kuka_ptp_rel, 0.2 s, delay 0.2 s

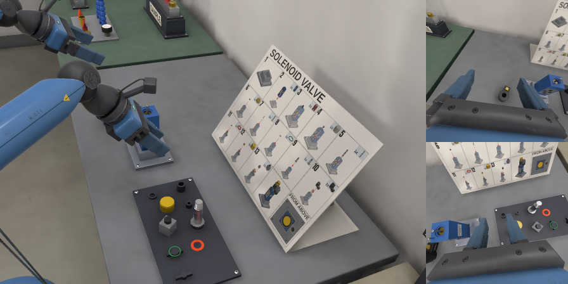R joints -34 -2 98 -26 -66 -136, 509 -36 153, 63 -6 -77, -10 -100 0, 41. L joints 22 -23 121 19 -46 152, 456 310 218, 81 8 -58, 4 -100 -8, 94. Torso joints 845. Base. Camera 284 -674 709, 38 68 -63, 90 -44 7

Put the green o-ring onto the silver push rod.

R: PTP_REL {A1 5.10, A2 -2.79, A3 -0.42, A4 0.04, A5 3.27, A6 0.27}
L: PTP_REL {A1 0.05, A2 0.02, A3 -0.02, A4 0.06, A5 -0.01, A6 -0.06}
